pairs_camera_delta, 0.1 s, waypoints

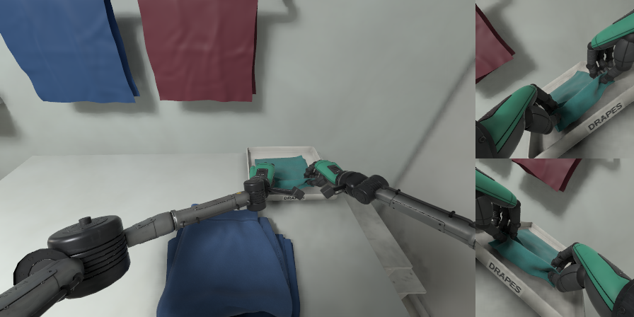R 250 77 720, -21 47 86, -22 -88 42, 0, tips 17 43 123, 22 58 125, 4 57 125, -12 51 120, -28 54 109. L 110 85 715, 20 46 86, -13 89 -44, 0, tips 16 -44 122, 21 -58 126, 4 -53 125, -12 -49 121, -27 -51 109. Base. Head 6 31. Camera 532, -1 -79 -61

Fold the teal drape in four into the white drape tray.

R: position x=+0 y=-8 z=-2 rotation rx=-0.3 ry=+0.0 rz=+0.0 thumb thumb_x=+1 thumb_y=+22 thumb_z=-11 index index_x=-1 index_y=-15 index_z=-7 middle middle_x=+0 middle_y=-8 middle_z=-4 ring ring_x=+0 ring_y=+0 ring_z=+0 | L: position x=-1 y=-9 z=-2 rotation rx=-0.5 ry=-0.1 rz=+0.0 thumb thumb_x=+2 thumb_y=-21 thumb_z=-11 index index_x=-1 index_y=+18 index_z=-7 middle middle_x=+1 middle_y=+6 middle_z=-3 ring ring_x=+0 ring_y=+0 ring_z=+0 little little_x=+0 little_y=+0 little_z=+0 | base forward=+0 left=-1 turn_left=+0.0 | head pan=-0.3 tilt=+0.2
